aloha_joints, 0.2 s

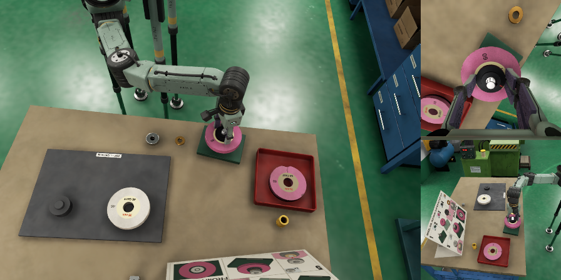R joints -28 103 -78 55 94 -107 -36, 581 532 100, 0 0 -100, -85 -52 0, 57. Torso joints 578. Camera 1104 543 951, -49 -5 -87, -22 97 7
[-0.488, 1.802, -1.360, 0.961, 1.648, -1.875, -0.636, 0.47, 0.578]

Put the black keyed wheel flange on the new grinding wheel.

[-0.488, 1.801, -1.360, 0.963, 1.648, -1.874, -0.635, 0.56, 0.578]
